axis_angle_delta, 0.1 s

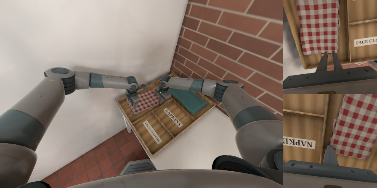R 626 -235 823, 0 0 -100, 89 45 0, 0. L 582 0 876, 0 0 -100, -89 -46 0, 20. Base. Head -7 51. Camera 133 -10 1578, 63 -7 -78, -11 -99 0

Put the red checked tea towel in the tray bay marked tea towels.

right position: 0.0 0.0 0.3; gripper: 0.0
left position: 0.0 0.0 0.0
base: 0.0 0.0 0.0
